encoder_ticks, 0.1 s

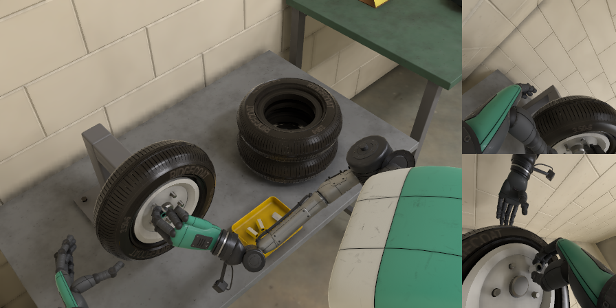R joints 70 34 -102 100 116 66 -113, 586 -24 305, 98 -17 0, 14 80 59, 10, tips 15 33 124, 23 59 126, 6 57 125, -10 43 56, -22 42 51. L joints 29 13 -3 73 96 -43 10, 646 125 275, 19 -98 -1, -98 -19 1, 96, tips 15 21 118, 21 -115 119, 4 -115 120, -13 -116 117, -28 -113 96. Torso joints 269. Base. Camera 25 358 1208, 45 -50 -74, -77 -64 -4
2839,2439,882,3184,3368,2798,759,10,15,33,124,23,59,126,6,57,125,-10,43,56,-22,42,51,2375,2196,2014,2879,3137,1553,2157,96,15,21,118,21,-115,119,4,-115,120,-13,-116,117,-28,-113,96,269,0,0,2048

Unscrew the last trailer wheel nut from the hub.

2946,2482,831,3269,3562,2672,458,0,16,40,122,23,55,125,6,55,124,-10,43,56,-22,42,51,2376,2197,2013,2880,3137,1553,2160,96,15,20,118,21,-114,119,4,-115,120,-13,-115,117,-28,-112,97,268,0,0,2048
